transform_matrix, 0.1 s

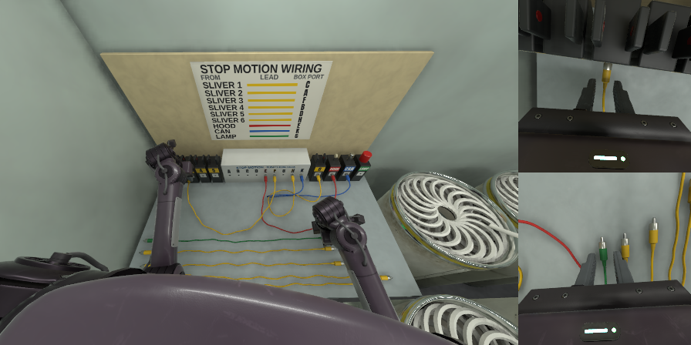R 373 -191 40, 4 -26 -96, -98 -19 1, 27. L 495 391 89, 26 7 -96, 24 -97 0, 27. Base. Head 10 52. Camera 129 14 680, 60 11 -79, 17 -98 0
right matrix: 0.187 -0.982 0.040 0.373 -0.946 -0.190 -0.262 -0.191 0.265 0.011 -0.964 0.040; gripper: 0.027
left matrix: 0.934 0.241 0.265 0.495 0.231 -0.971 0.068 0.391 0.273 -0.003 -0.962 0.089; gripper: 0.027
base: 0.000 0.000 0.000
head: 0.175 0.906

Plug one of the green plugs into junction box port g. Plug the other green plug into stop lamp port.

left matrix: 0.888 0.357 0.288 0.485 0.338 -0.934 0.118 0.391 0.311 -0.007 -0.950 0.092
